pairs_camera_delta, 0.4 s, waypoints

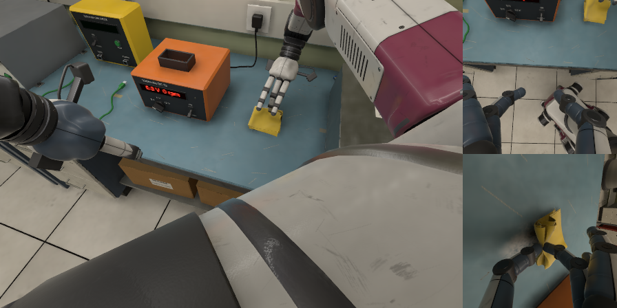R 132 -153 684, -26 89 37, -37 27 -89, 0, tips 0 -6 145, 23 80 145, 0 12 146, -23 78 145. L -207 -10 392, 15 19 97, 94 27 -20, 45, tips 0 32 145, 23 -103 129, 0 -31 147, -23 -100 131. Camera 506, 0 -58 -82

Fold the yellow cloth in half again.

R: position x=-18 y=-2 z=-67 rotation rx=+0.0 ry=+0.0 rz=-0.1 grip=+1 thumb thumb_x=+0 thumb_y=+8 thumb_z=-3 index index_x=+0 index_y=+0 index_z=+0 middle middle_x=+0 middle_y=-13 middle_z=-5 ring ring_x=+0 ring_y=+0 ring_z=+0 | L: position x=+0 y=+0 z=+0 grip=+1 thumb thumb_x=+0 thumb_y=+1 thumb_z=+0 index index_x=+0 index_y=+0 index_z=+1 middle middle_x=+0 middle_y=-1 middle_z=+0 ring ring_x=+0 ring_y=-3 ring_z=-3
